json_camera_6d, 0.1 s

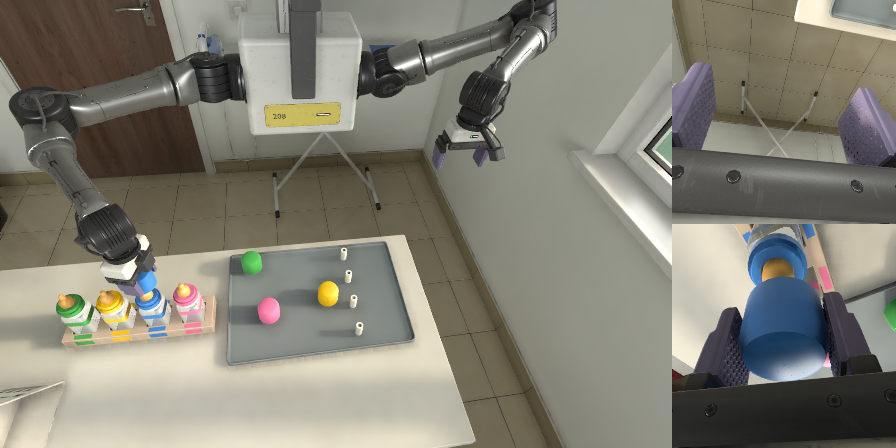R -433 120 837, -5 65 76, 12 -75 65, 55. L 293 -154 908, -5 65 76, -99 8 -14, 94. Base. Camera 940, 5 -65 -76
{"right": {"position": [-0.433, 0.120, 0.837], "rotation": [-0.992, -0.123, 0.037, 0.118, -0.753, 0.647], "gripper": 0.055}, "left": {"position": [0.293, -0.154, 0.908], "rotation": [0.153, 0.753, -0.640, -0.987, 0.083, -0.139], "gripper": 0.094}, "base": [0.000, 0.000, 0.000]}

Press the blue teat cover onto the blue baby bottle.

{"right": {"position": [-0.433, 0.124, 0.838], "rotation": [-0.992, -0.123, 0.037, 0.117, -0.750, 0.651], "gripper": 0.045}, "left": {"position": [0.292, -0.154, 0.908], "rotation": [0.153, 0.753, -0.640, -0.987, 0.082, -0.140], "gripper": 0.094}, "base": [0.000, 0.000, 0.000]}
